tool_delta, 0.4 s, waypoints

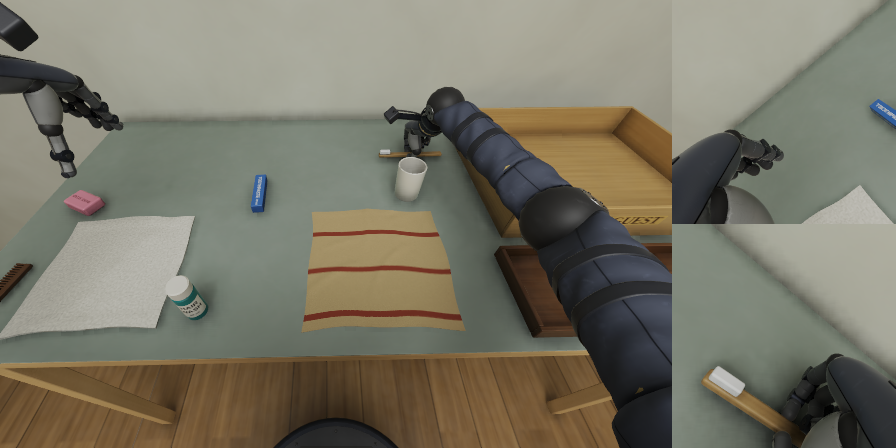R 199 472 658, 0 100 0, -3 0 100, 3, tips 18 34 106, 18 59 107, 6 43 71, -10 40 63, -21 39 57. L -358 239 367, 0 100 0, 0 0 -100, 96, tips 15 12 123, 21 -106 124, 4 -106 125, -13 -107 122, -28 -104 102. Base. Head 0 49. Camera 474, 0 75 66, 100 0 0

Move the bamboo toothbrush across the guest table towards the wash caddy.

R501500482500499500497t500502499i500496499m500500496r500500496l500501497 L500500500 B500500501
